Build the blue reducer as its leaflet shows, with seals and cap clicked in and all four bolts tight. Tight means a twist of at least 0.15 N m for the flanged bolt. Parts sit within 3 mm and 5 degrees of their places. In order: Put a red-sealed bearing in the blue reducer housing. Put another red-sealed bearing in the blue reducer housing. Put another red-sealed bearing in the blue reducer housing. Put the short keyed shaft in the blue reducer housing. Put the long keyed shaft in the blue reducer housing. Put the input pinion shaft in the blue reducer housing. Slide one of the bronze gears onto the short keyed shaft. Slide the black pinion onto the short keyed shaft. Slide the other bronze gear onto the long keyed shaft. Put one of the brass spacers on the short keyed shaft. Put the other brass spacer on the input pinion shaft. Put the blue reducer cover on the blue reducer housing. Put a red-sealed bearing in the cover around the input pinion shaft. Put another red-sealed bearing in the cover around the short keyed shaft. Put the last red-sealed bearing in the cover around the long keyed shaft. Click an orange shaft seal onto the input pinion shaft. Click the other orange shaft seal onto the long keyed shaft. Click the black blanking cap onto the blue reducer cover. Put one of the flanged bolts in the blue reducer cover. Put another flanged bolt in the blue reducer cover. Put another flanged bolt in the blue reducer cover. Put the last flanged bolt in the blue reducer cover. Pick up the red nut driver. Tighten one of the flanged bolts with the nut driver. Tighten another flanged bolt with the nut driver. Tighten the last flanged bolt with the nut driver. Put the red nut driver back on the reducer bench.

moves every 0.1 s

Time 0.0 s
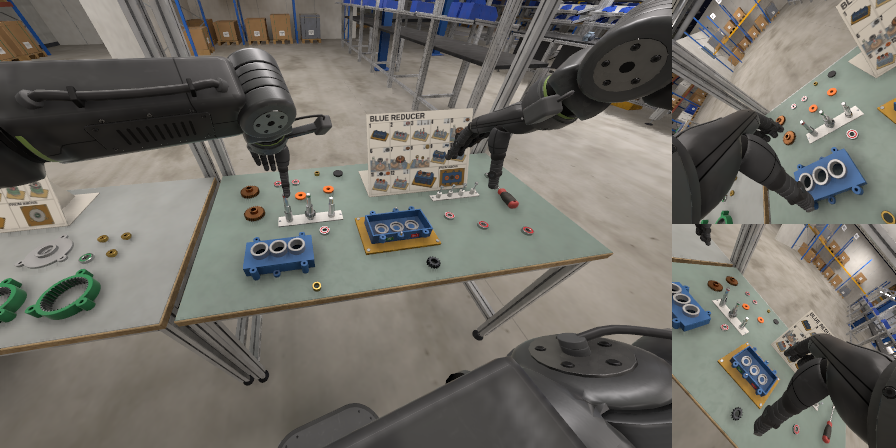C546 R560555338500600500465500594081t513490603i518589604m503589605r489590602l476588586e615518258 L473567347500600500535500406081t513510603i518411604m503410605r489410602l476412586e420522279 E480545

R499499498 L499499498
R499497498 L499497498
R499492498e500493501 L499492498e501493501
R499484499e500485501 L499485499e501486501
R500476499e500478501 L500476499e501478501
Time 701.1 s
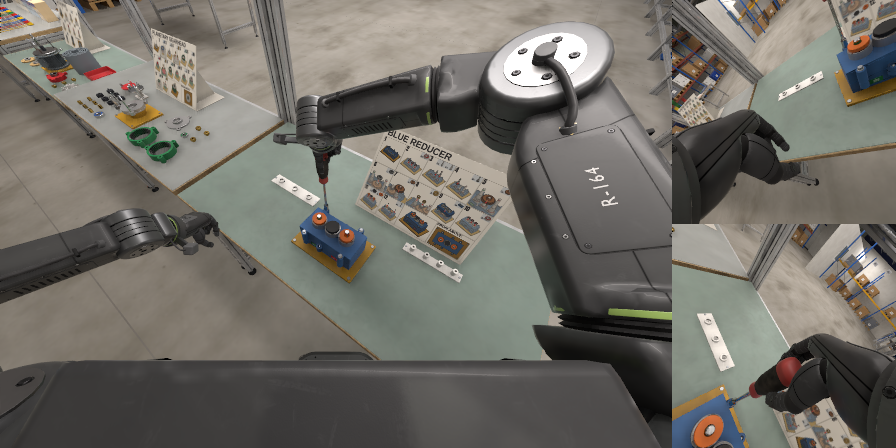C556 R493604367500600500509500600033t513516605i520563606m505559605r492536547l482535542e556533312 L421630325500600500483500401010t513476605i513444606m505463562r491466555l482467550e373558247 E500556

R502499498500435501500t500498500i500501500m501504501r499499505l501498503
R502499498500433501500m501503500l500499505
R502498499501434502500t500501500l500499503
R501498500501435502500r500500502
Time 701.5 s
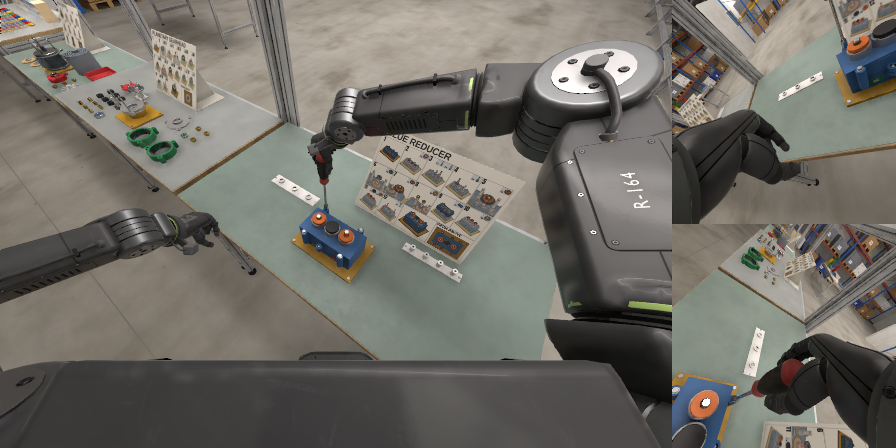C556 R493604367502600499440502580038t513514605i520564606m505564605r491534552l482533547e568537311 L420630325500600500483500401010t513476605i513444606m505463562r491466555l482467550e372558247 E500556

R501498501501435502500i500500499r500500502l500500501
R501498501501434502500l500500501
R501499499500432503500r500500502l501500501
R501499498499441503500t500505500i500496500m500495500r500499502l501500502e459529505
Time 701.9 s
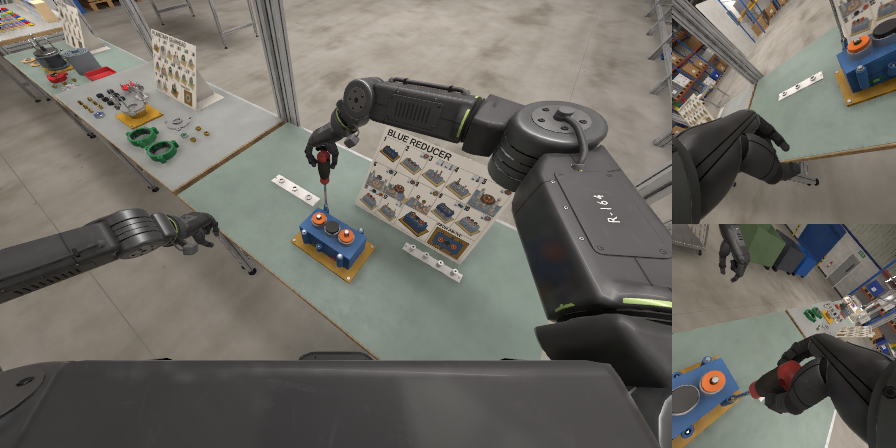C556 R493603368502600500402502520037t513515605i520564605m506564605r491534554l482533548e568552313 L420630325500600500483500401010t513476605i513444606m505463562r491466555l482467550e373558247 E500556

R500499496499459503500i500490500m500490500
R500499497500477502500t500505500i500496500m500495500
R501499497501488501500t500499500i500501500m500495500
R502499498501506500500t501510498i500496499m500498499r500500499
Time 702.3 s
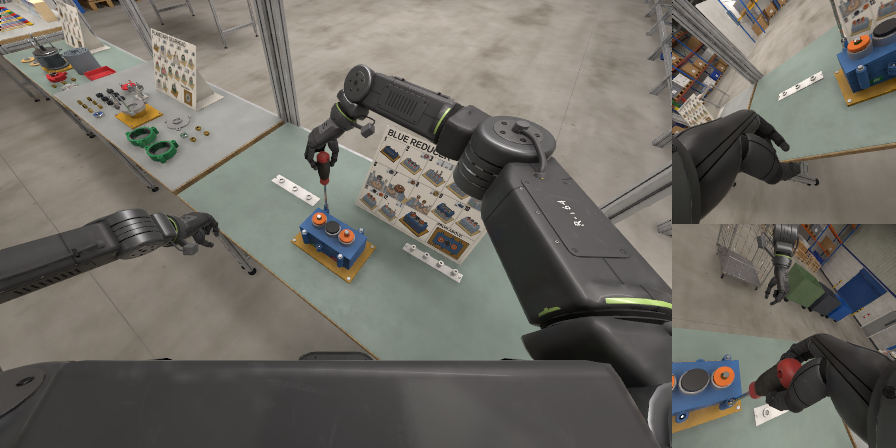C556 R493603367499600500401499483029t513517605i520561605m506557605r491533555l482533550e560556314 L421630325500600500483500401010t513476605i513444606m505463562r491466555l482467550e373558246 E500556

R502500499500532499500t502520495i499490498m499493497r500500498l500500498
R502500499500553499500t501520495i499489498r500500497e540477495 Le500501502
R502499498500563500500t502520494i498488497m500492497l501500498
R501499496500565502500t503523492i498486496m500491496r500500498l501500498
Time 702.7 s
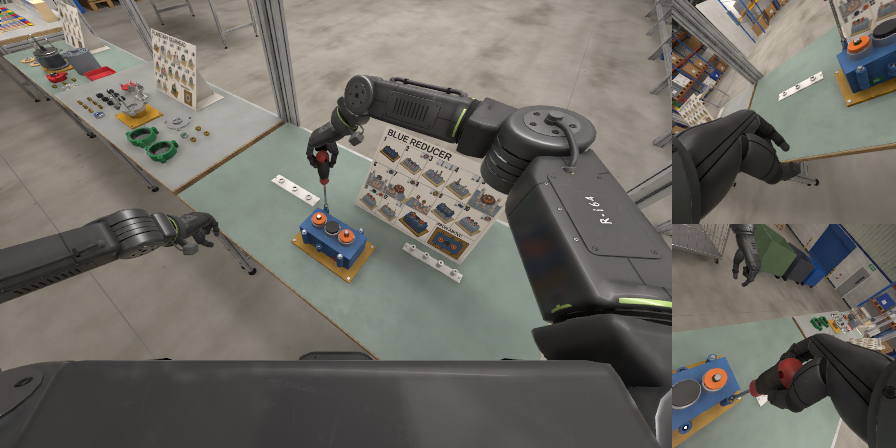C556 R493604368502600500404502528025t512520604i520560605m505555604r492533553l482533548e569550313 L420630325500600500483500401010t513476605i513444606m505463562r491466555l482467550e373558247 E500556

R500499496501563503500t504525491m500490496r500500498
R500499497501562502500r500500498l500500498e488458496
R500499498501565502500i498486496r500500498l500500498
R501499499501569501500r500500498
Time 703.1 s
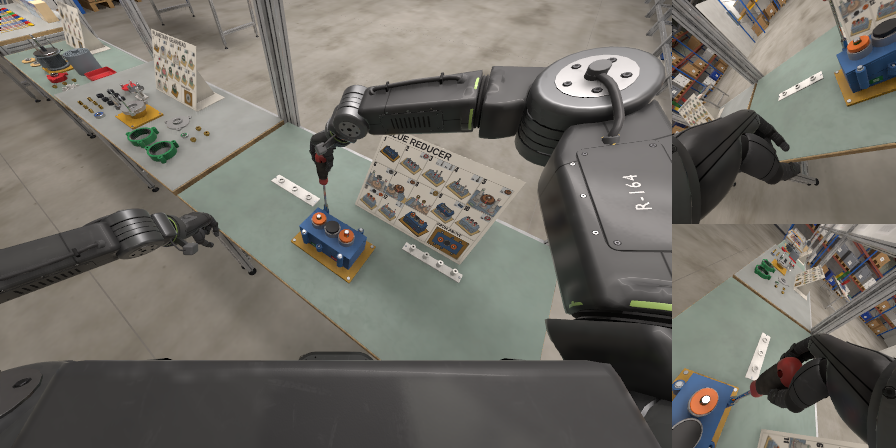C556 R493604367501600499446502584024t512521604i520560605m505555604r492533551l482533545e568536311 L420630325500600500483500401010t513476605i513444606m505463562r491466555l482467550e373558247 E500556

R502499500502572500500
R501499500502572500500i498485496r500501498l500501499e444492501
R501499499502556499500
R500498498502533499500
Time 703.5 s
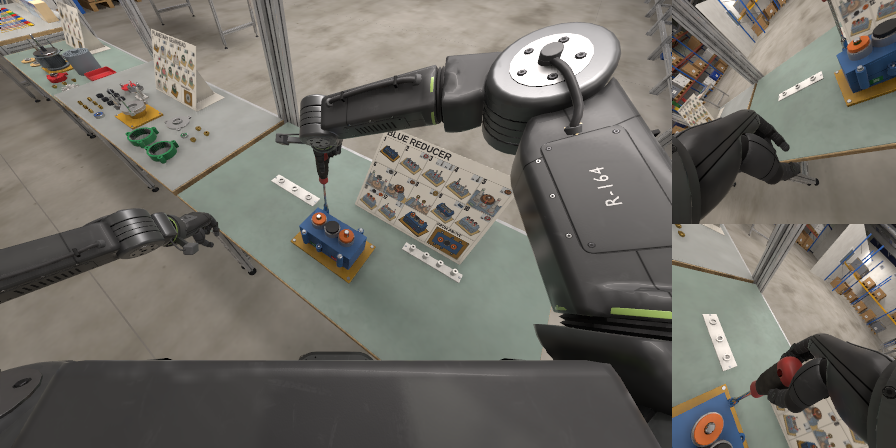C556 R493604367499600499519501598024t513521604i520560605m505555604r492534548l482534544e553533312 L420630325500600500483500401010t513476605i513444606m505463562r491466555l482467550e373558247 E500556

hold
Rt503522493i498486497m500491497r500501499l500501499
R503499499500502500500t502516495i499489497m500494498
hold
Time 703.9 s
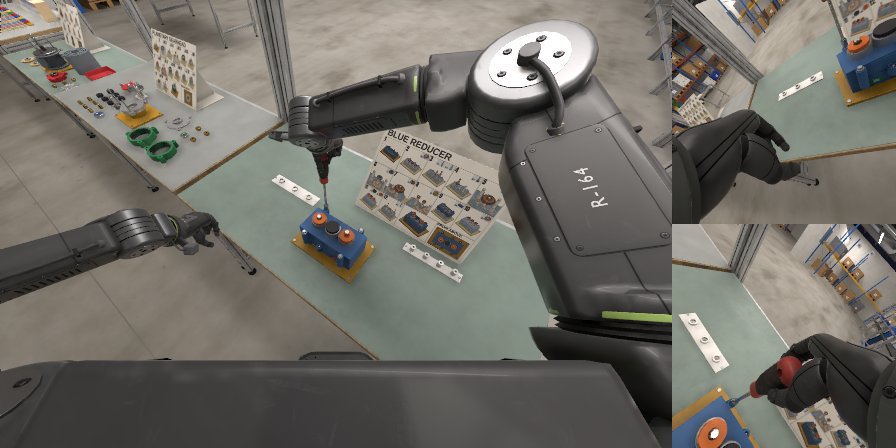C556 R493604367500600500531500595025t513521604i520561605m505556605r492535548l482535543e550533312 L421630325500600500483500401010t513476605i513444606m505463562r491466555l482467550e373558247 E500556

Rr500501499
R500499498500499500500t501510498i499493499m500496499r500501500
R500499499500497500500t500502500i500499500m500499500r500499500
R501499499500495500500t500499500i500501500m500501500r500499500
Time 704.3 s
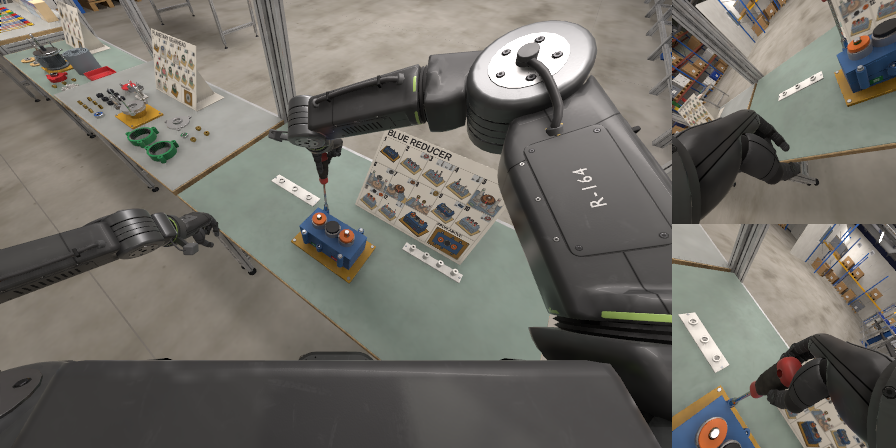C556 R493604367500600500531500595026t512519604i521561605m505556605r492535547l482535543e550533312 L421630325500600500483500401010t513476605i513444606m505463562r491466555l482467550e373558247 E500556

R502499499500494500500i500502500m500502500
R502500498500487500500t500499500i499502500m500502500
R501500499500469500500t500498500i499503500m500503500e528506501
R501500499500450500500t500495500i500504500m500506500r500500502l500499502
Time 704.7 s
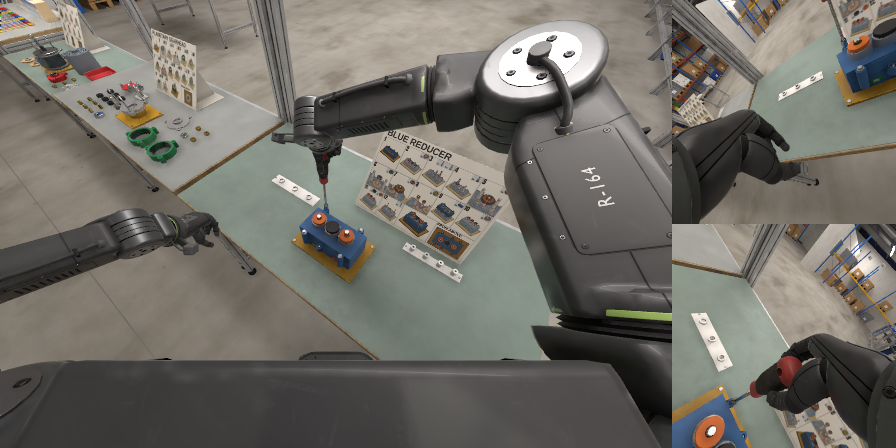C556 R493604367500600500516500599031t512518604i520563605m505558605r492534547l482535543e554533312 L421630325500600500483500401010t513476605i513444606m505463562r491466555l482467550e373558247 E500556

R502499499500438501500t500496500i500503500r500499505l500499503
R503499498500433501500t500498500i500499500r500499504l501498503
R503498499501434501500l501499504
R501498499501435502500r500500502
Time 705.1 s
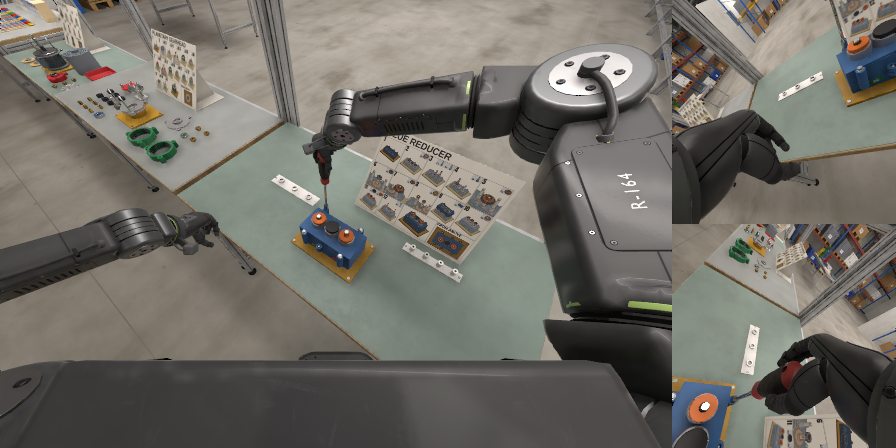C556 R493604367501600499448502585037t512514604i520565605m505563605r492533552l482533547e568538312 L420629325500600500483500401010t513476605i513444606m505463562r491466555l482467550e372558247 E500556

R500498500501436502500
R500498501501435502500r500500502l500500502
R501499500500433502500
R501500499500434503500t500503500i500497500m500498500r500500502e460532507
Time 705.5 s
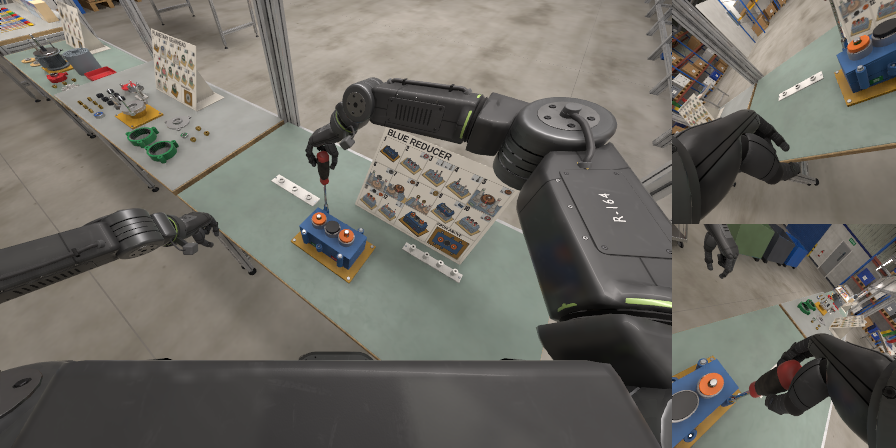C556 R493603367503600500404502530037t512514604i520564605m505564605r492533554l482533550e569551313 L420630325500600500483500401010t513476605i513444606m505463562r491466555l482467550e373558247 E500556

R501500497500450503500t500505500i500495500m500496500
R500499497500469503500i500495500m500496500
R500498497500484501500t500504500i500495500m500496500
R501498498500495500500t500504500i500495500m500496500
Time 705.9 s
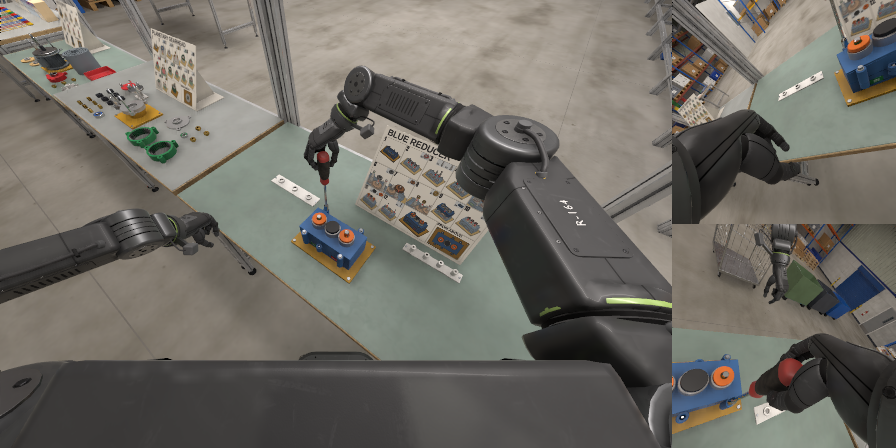C556 R493604367500600500401500485028t512519604i520559606m505559605r492533555l482533550e560556314 L421630325500600500483500401010t513476605i513444606m505463562r491466555l482467550e373558246 E500556

R502499499500518500500t500499500i500498500m500496500
R502500499500543499500t501505499i500497499m500499500e536482496
R502499499501559500500t502516496i499493498m500495498r500501498l500500498
R502499497501565501500t503526491i498489496m500491496r500500497
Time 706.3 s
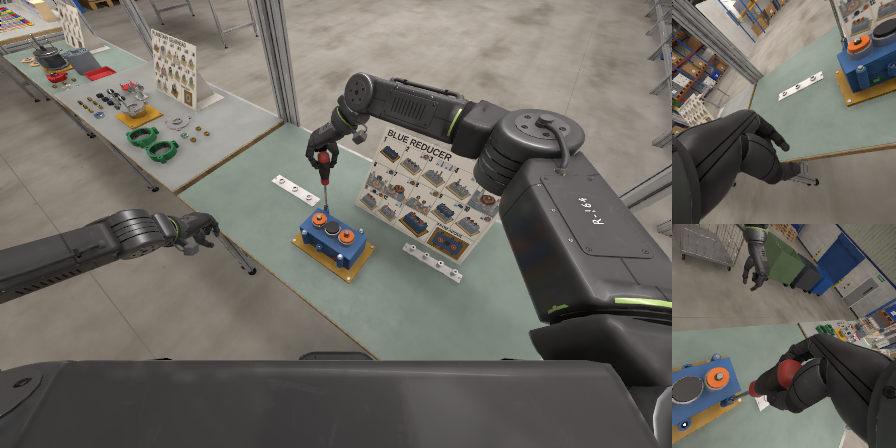C556 R493604368502600500402502519025t512520604i520557605m505557605r492534555l482533549e567552313 L421630325500600500483500401010t513476605i513444606m505463562r491466555l482467550e373559247 E500556

R501499496501564503500t503526491i498487496m499490496e507445493
R500499496501563503500t503526491i498485495m499489495r500500498l501500498e492450494
R501499497500563502500t503525492r500500498e480464497
R501499498500566501500m500489496r500500498l501500498e475485501
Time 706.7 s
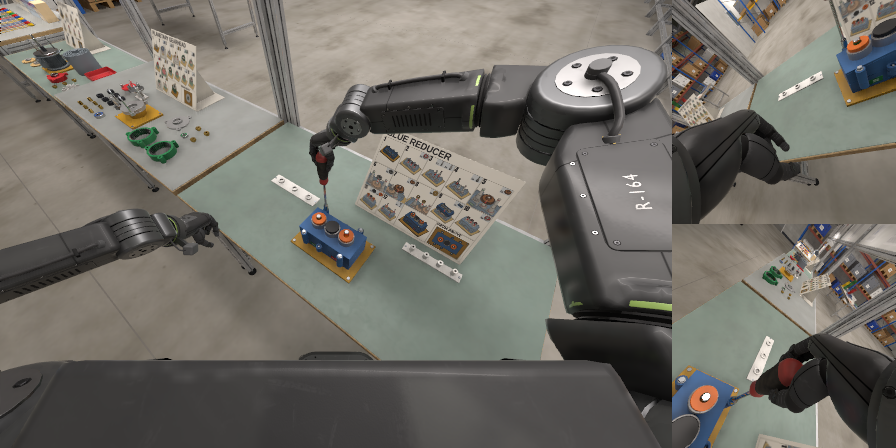C556 R493604367501600499439501579023t511522604i520557605m505556604r492534552l483533547e568536311 L420630325500600500483500401010t513476605i513444606m505463562r491466555l482467550e373558247 E500556

R501498500501570501500t504525491r499500498l500500498
R501498500502573500500
R501498500503566500500r500500498l500500498e448499502
R500498498502545499500
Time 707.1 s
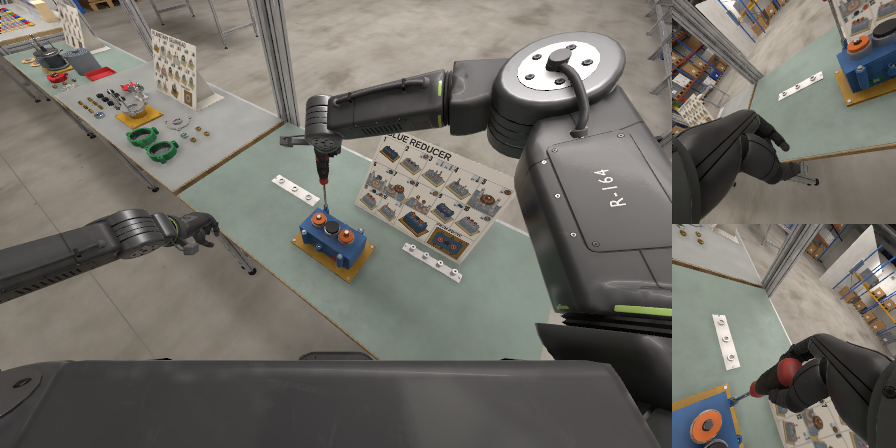C556 R493604367499600499512501599022t511522604i520557605m505556604r492533549l482533545e556535312 L420630325500600500483500401010t513476605i513444606m505463562r491466555l482467550e373558247 E500556

Rt504524492i498486496r500501498l500501499
hold
hold
Rt504522493m500490497r500501499l500501499
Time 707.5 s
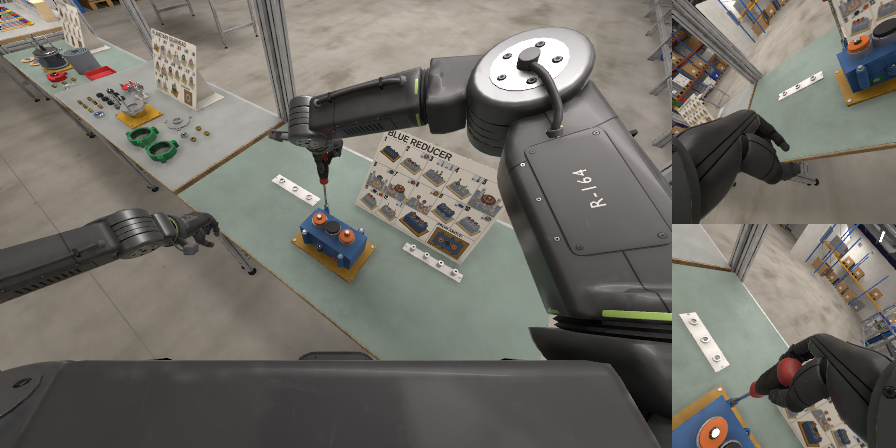C556 R493604367500600500531500595022t511522604i521557605m505556605r492534548l482534544e551534312 L421630325500600500483500401010t513476605i513444606m505463562r491466555l482467550e373558247 E500556

Rt504519494i498488497m500492497
R501499499500499500500t501508498i499495499m500497499
R500499499500497500500t499500500i500501500m500500499r500499501l500499501
R501499499500495500500t499499500m500501500
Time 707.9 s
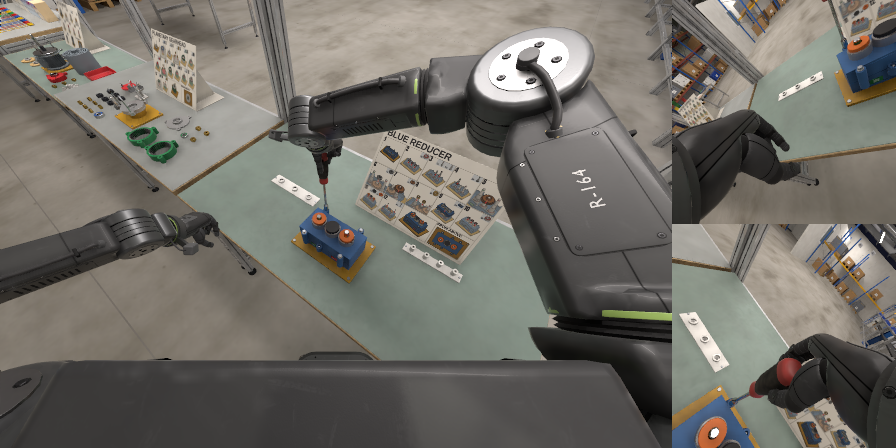C556 R493604367500600500530500595025t512520604i521558606m505557605r492535547l482534543e551534312 L421630325500600500483500401010t513476605i513444606m505463562r491466555l482467550e373558247 E500556

R502499499501493500500t500499500i500502500m500502500
R502499499500477500500t500498500i500502500m500502500e518497499
R502500499500458500500t500496500i500504500m500504500
R501500498500441500500t501495500i500505500m500505500r500500503l500500501e542502498
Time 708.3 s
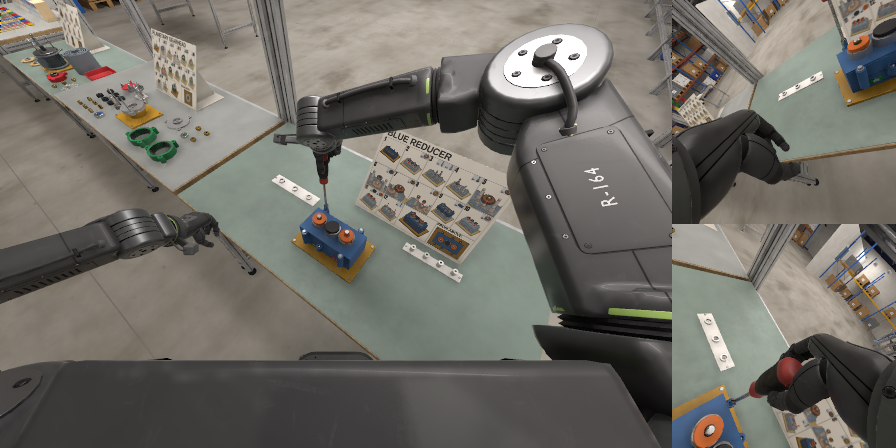C556 R493604367500600500509500600030t511518604i521561606m505560605r492534548l482534544e556533312 L421630325500600500483500401010t513476605i513444606m505463562r491466555l482467550e373558247 E500556

R502499498500433501500r500499503l501499504
R502499498500432501500i499502499r500500505
R502498499501433502500
R501498500501435502500i499500500r500501503l500500502
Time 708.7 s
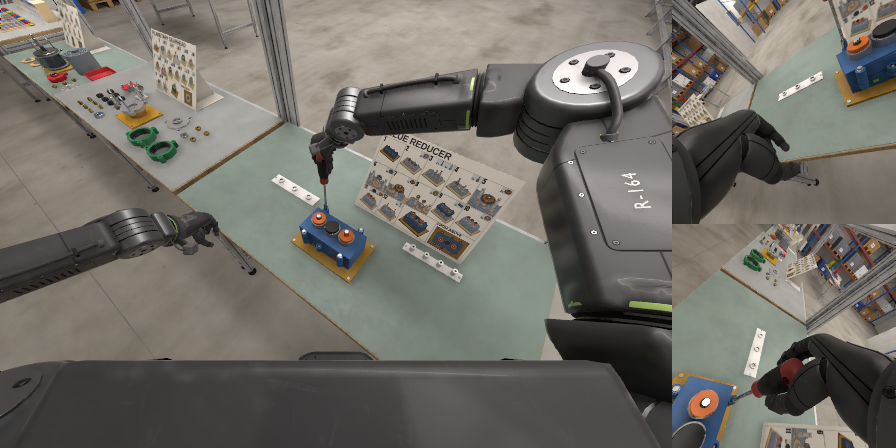C556 R493604367502600499439502579037t512514604i520564605m505564605r492534553l482533548e568537311 L420629325500600500483500401010t513476605i513444606m505463562r491466555l482467550e372558247 E500556

R501498501501436502500r500500502
R501498500501435502500
R501499499500432502500t500501500l500500501
R500499498499440503500e455527505
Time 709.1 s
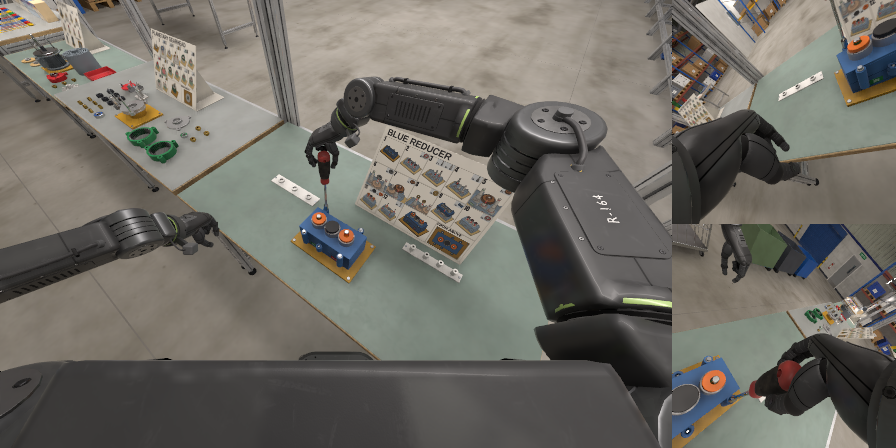C556 R493603367502600500404502528038t512514604i520564605m505564605r492534555l482533549e568552313 L420629325500600500483500401010t513476605i513444606m505463562r491466555l482467550e373558247 E500556

R500499497499460503500
hold
R501499497500493501500
Rt500505500i500495500m500496500
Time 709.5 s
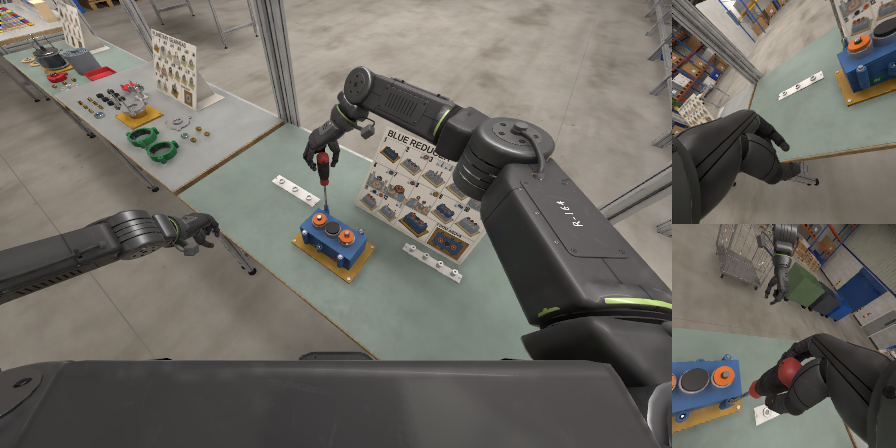C556 R493604367500600500401500484037t512515604i520564605m505564605r492534555l482533550e560557314 L421630325500600500483500401010t513476605i513444606m505463562r491466555l482467550e373559247 E500556

Rm500491500
Ri500495500m500496500
Rt500499500i500494500m500496500
R501500498500506500500t500504499i500498499m500498499
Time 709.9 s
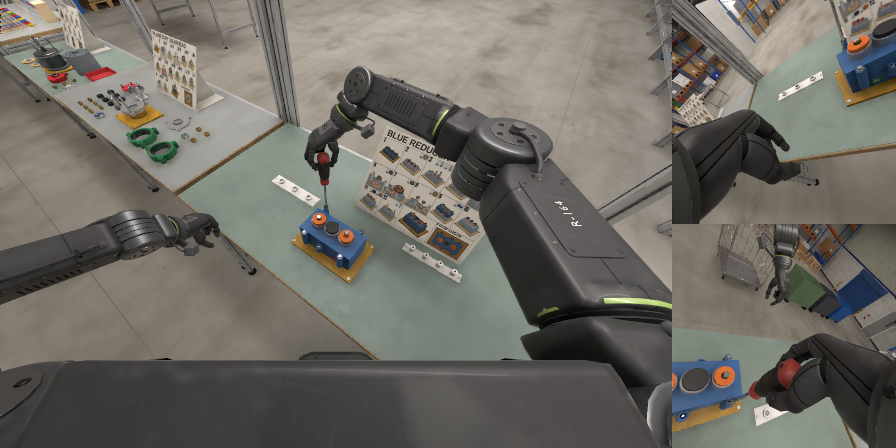C556 R493604367499600500401499483029t512517605i520559606m505559605r492534555l482533550e559557314 L420630325500600500483500401010t513476605i513444606m505463562r491466555l482467550e373559247 E500556

R501500498500517500500t502517496i499493498m500492498r500500499l500500499
R502500498500528500500t503529491i499489497m500489496r500500497l501500498
R502499498500535500500t503528491i499487497m500488496
R502499498501538500500t503529489i498485495m499487494r500500498l501500498e525481496 Le499501501
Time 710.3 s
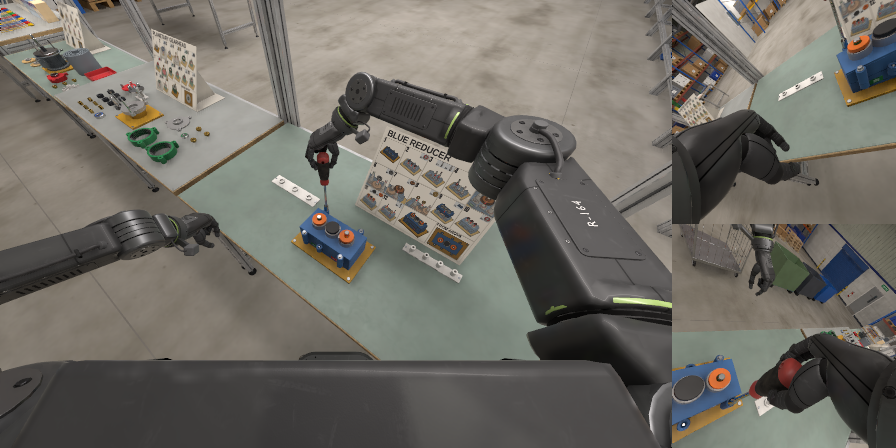C556 R493604367500600500400500509025t512520604i520559605m505557605r492534553l483533548e566555313 L421630325500600500483500401010t513476605i513444606m505463562r491466555l482467550e373559247 E500556

R501499498501538501500t504530489i498484495m499485494r500500498l500500498
R501499498500533501500t504530488r500500498l500500498
R501499498500523501500m500486494r500500498l500500498
hold
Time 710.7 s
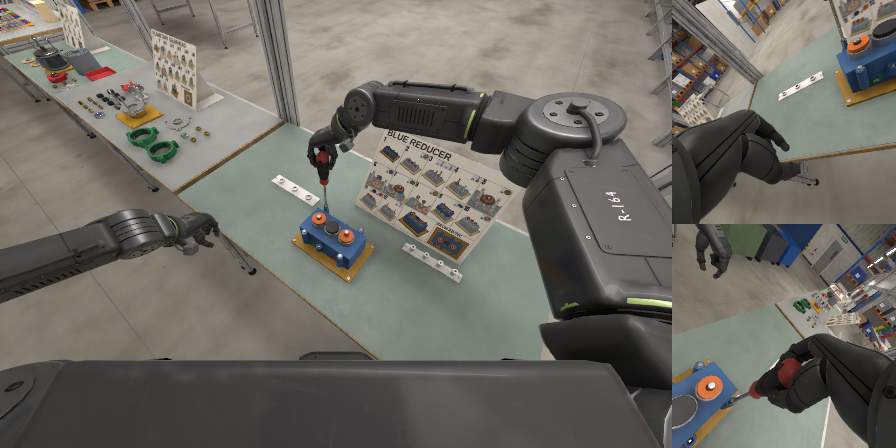C556 R493604367500600500411500545025t512520604i521558605m505557605r492533550l482533546e572547312 L420630325500600500483500401010t513476605i513444606m505463562r491466555l482467550e373558247 E500556

Rr500500498l500501498
Rt505529489i497485495
Rt505528490m500487495r499501498
hold
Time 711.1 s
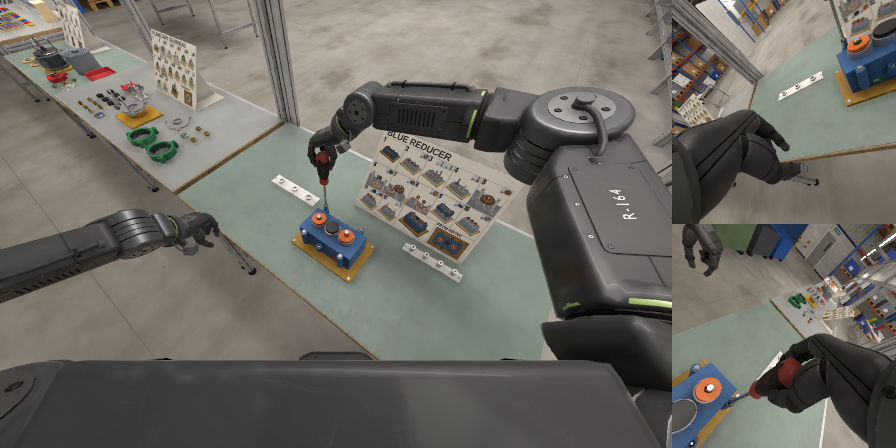C556 R493604367500600500412500548025t512520604i520558605m505557605r492534548l482534544e572546312 L420630325500600500483500401010t513476605i513444606m505463562r491466555l482467550e373558247 E500556

Rt504527490i498486496m500488495l500501499
R501499499500502500500
R501500499500512500500e497487499
R501500499500525500500t504526490r500501499l500501500
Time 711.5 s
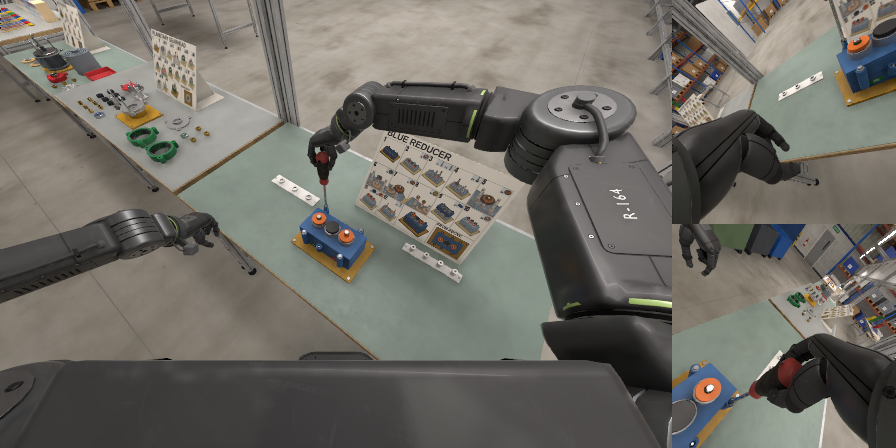C556 R493604367500600500414500551025t513520604i520559605m505557605r491534548l482535543e572545312 L420630325500600500483500401010t513476605i513444606m505463562r491466555l482467550e373558247 E500556

R501499498500535500500
R501499498500538501500
R501499499500530501500t503527490r500501500
R501499499500519501500
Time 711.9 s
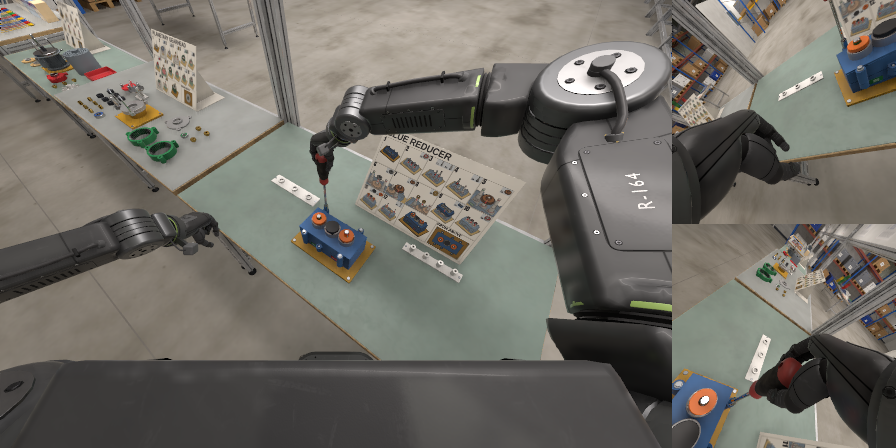C556 R493604367500600500439500579025t513520604i520559605m505557605r492535547l482535543e568536311 L420630325500600500483500401010t513476605i513444606m505463562r491466555l482467550e373558247 E500556

Rt503528489i498485495m500487494
hold
hold
hold
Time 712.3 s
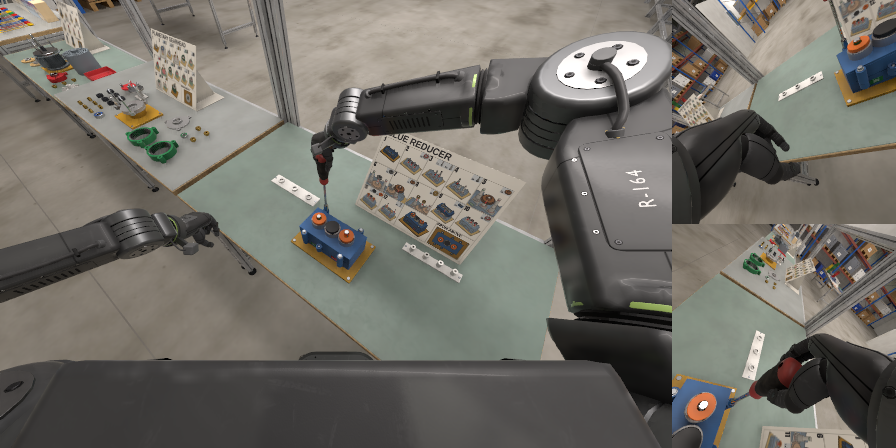C556 R493604367500600500446500584025t513520604i519559605m505557605r492536547l482535543e567534311 L420630325500600500483500401010t513476605i513444606m505463562r491466555l482467550e373558247 E500556

hold
R501499498500513500500t503529488i498484495
R501499498500526500500e487499502
R501499498500537500500
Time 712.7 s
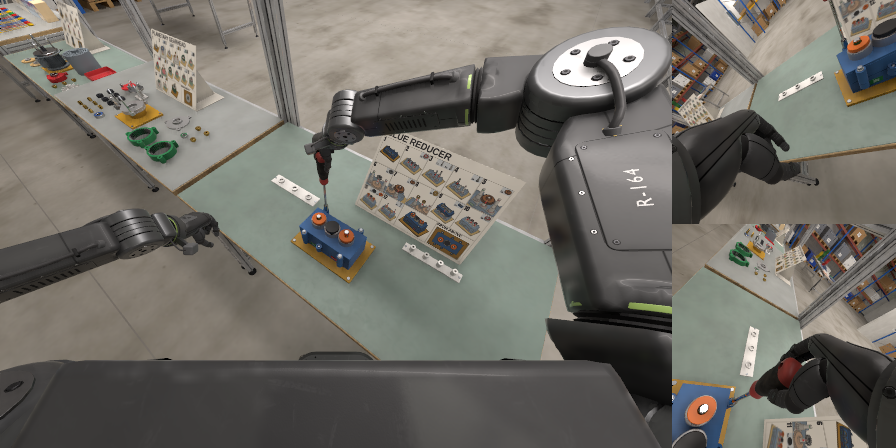C556 R493604367500600499460500592025t512520604i519559605m505557605r492536547l482535543e566534311 L420630325500600500483500401010t513476605i513444606m505463562r491466555l482467550e373558247 E500556

R501499499501539500500
R501499499501530500500
R501499499501518500500
Rt504529489i499482495m499483494
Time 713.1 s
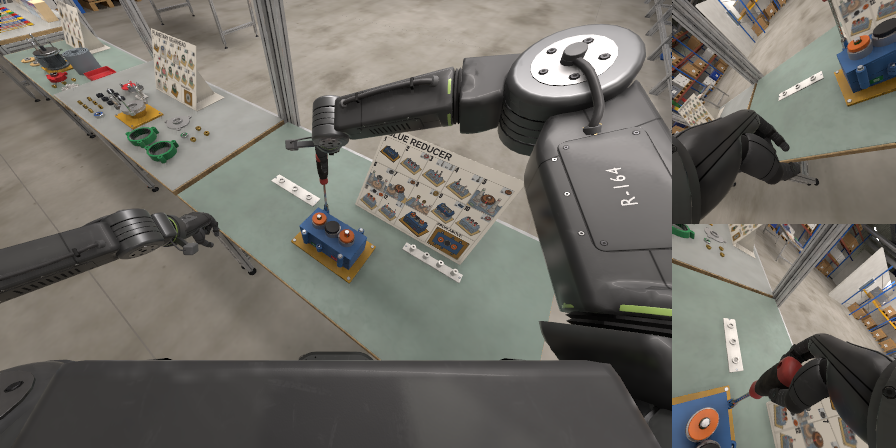C556 R493604367499600500490500600022t512522603i519558605m505557604r492536547l482535543e561533312 L421630325500600500483500401010t513476605i513444606m505463562r491466555l482467550e373558247 E500556

hold
hold
Rt504528490i497484495m501487495
Rt504524492i497487496m501490496
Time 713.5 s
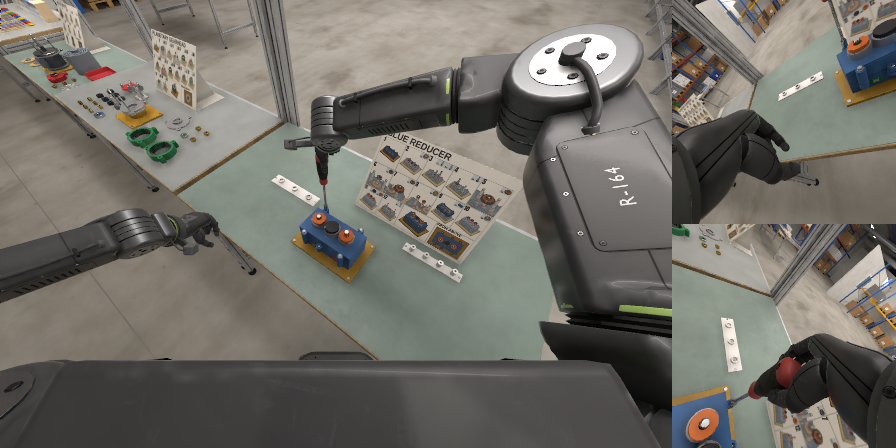C556 R493603367499600501491499600023t512520604i521557606m505555605r492536547l482535543e560533312 L421630325500600500483500401010t513476605i513444606m505463562r491466555l482467550e373558247 E500556

Rt504521494i497488497m501492497
R501500499500499500500t501511498i499494499m500496499
R501500499500497500500t499501500i501500500m499499500
R502500499500496500500t499500500i501500500m499500500
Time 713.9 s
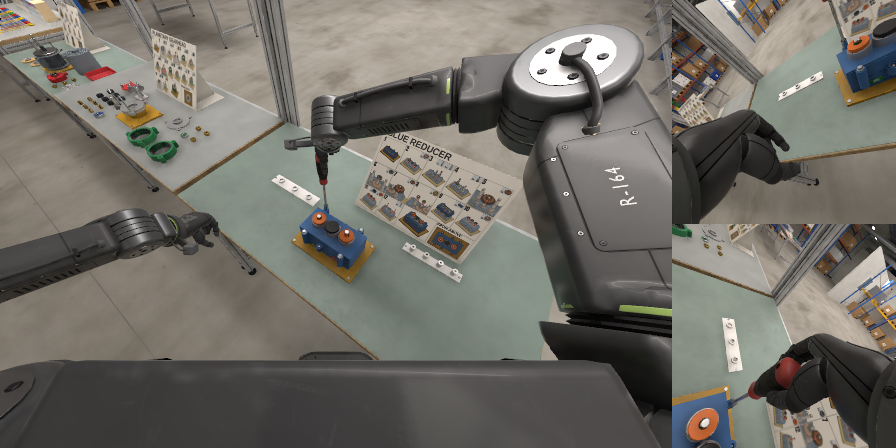C556 R493603367500600500490499599027t512518605i521559606m505555606r492536547l482535543e560533312 L421630325500600500483500401010t513476605i513444606m505463562r491466555l482467550e373558247 E500556

R502500499500495500500t500500499i500501500m500501500
R502500499500483500500t500499500i500502500m500502500
R501500498499463500500t500499500i500503500m500503500
R501500498500446500500t500495500i499506500m500508500r500500501l500498502e528513499
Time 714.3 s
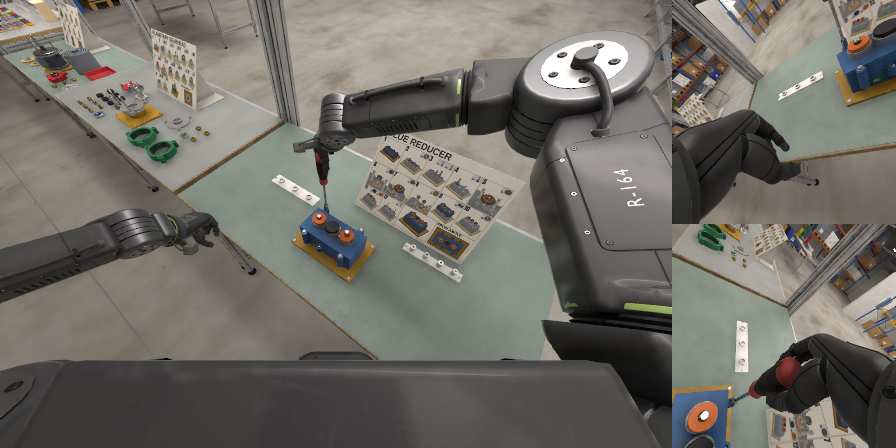C556 R493604367500600500473500596030t512517605i521561606m504558606r492536547l482535543e564534312 L421630325500600500483500401010t513476605i513444606m505463562r491466555l482467550e373558247 E500556

R502499499500438501500t500497500i499504500r500498505l500499502
R502498500501437502500m501504500r500499504l500498504
R502498501501437502500i500500499l500500503
R501498501501436502500t501501500r500500502l500500502
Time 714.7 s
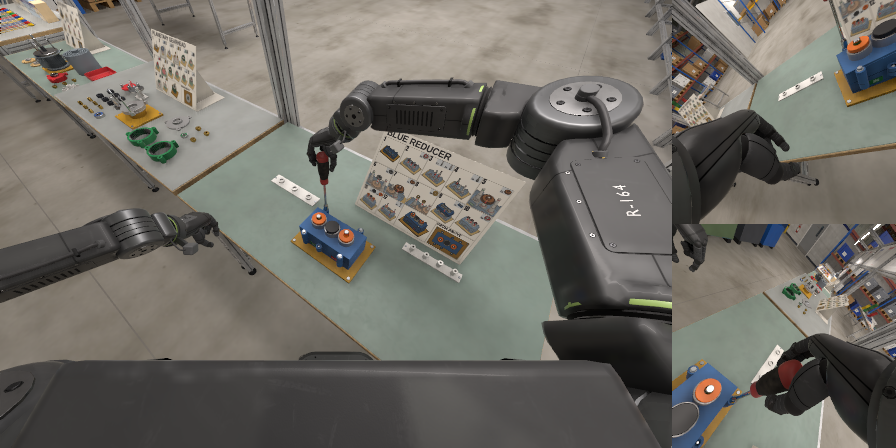C556 R493604367502600499418502557038t512513605i520564606m505564606r492535551l482533547e571544312 L420630325500600500483500401010t513476605i513444606m505463562r491466555l482467550e372558247 E500556

R501499500500433502500l500500501
R500499498500434502500r500500502l500500501
R500499497500450503500r500500502l500500501
Rl501500501
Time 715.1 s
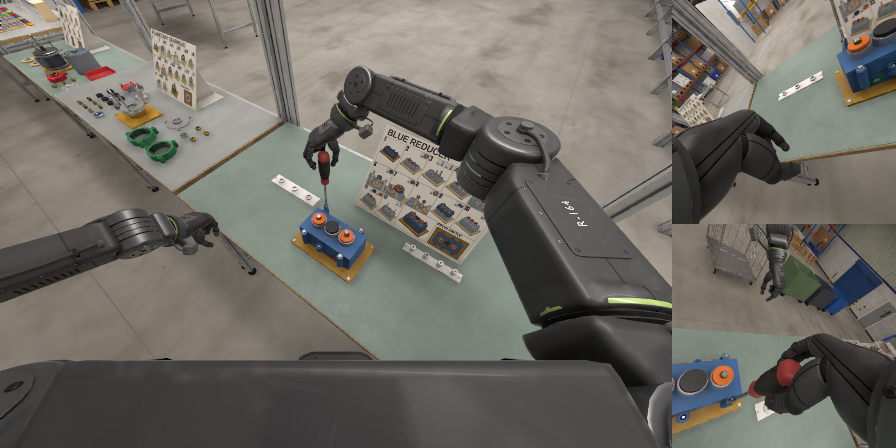C556 R493604367500600500401500486037t513514605i520564605m505564606r492534554l481534548e561556314 L420630325500600500483500401010t513476605i513444606m505463562r491466555l482467550e373558246 E500556

hold
Rt500503500i499498500m500496500r500499501l501499502
Rt500505500i499492500m500494500
Rt500505500i500495500m500494500
